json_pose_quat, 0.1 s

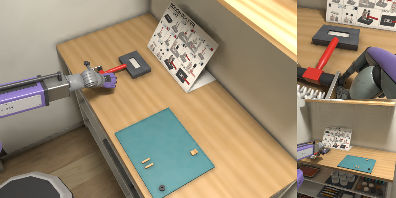R 711 -63 48, 14 52 -84, 91 -40 -9, 3, tips 15 30 121, 16 64 123, 7 33 70, -8 29 63, -16 30 56. Base. Camera 133 -940 1172, 45 44 -78, 70 -71 0
{"arm": {"position": [0.711, -0.063, 0.048], "rotation": [0.188, -0.811, -0.515, -0.205], "gripper": 0.003, "thumb": [0.015, 0.030, 0.121], "index": [0.016, 0.064, 0.123], "middle": [0.007, 0.033, 0.070], "ring": [-0.008, 0.029, 0.063], "little": [-0.016, 0.030, 0.056]}, "base": [0.000, 0.000, 0.000]}

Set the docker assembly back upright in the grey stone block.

{"arm": {"position": [0.713, -0.057, 0.059], "rotation": [0.163, -0.822, -0.520, -0.167], "gripper": 0.000, "thumb": [0.016, 0.044, 0.117], "index": [0.018, 0.051, 0.119], "ring": [-0.008, 0.029, 0.062], "little": [-0.016, 0.030, 0.057]}}
